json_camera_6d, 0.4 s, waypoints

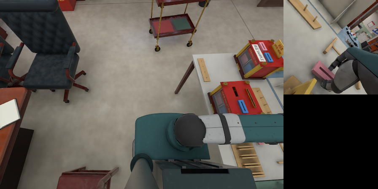R 810 300 845, 5 47 88, 99 -10 0, 15, tips 15 26 124, 16 67 125, 7 43 67. Base. Head 0 66. Camera 1716, 0 -41 -91
{"arm": {"position": [0.810, 0.300, 0.845], "rotation": [-0.090, -0.875, 0.475, 0.995, -0.103, 0.000], "gripper": 0.015, "thumb": [0.015, 0.026, 0.124], "index": [0.016, 0.067, 0.125], "middle": [0.007, 0.043, 0.067]}, "base": [0.000, 0.000, 0.000], "head": [-0.001, 1.151]}

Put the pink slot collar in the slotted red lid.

{"arm": {"position": [0.810, 0.302, 0.846], "rotation": [0.177, -0.943, 0.281, 0.982, 0.151, -0.111], "gripper": 0.000, "thumb": [0.016, 0.040, 0.120], "index": [0.017, 0.054, 0.122], "middle": [0.007, 0.044, 0.063]}, "base": [0.000, 0.000, 0.000], "head": [-0.002, 1.150]}
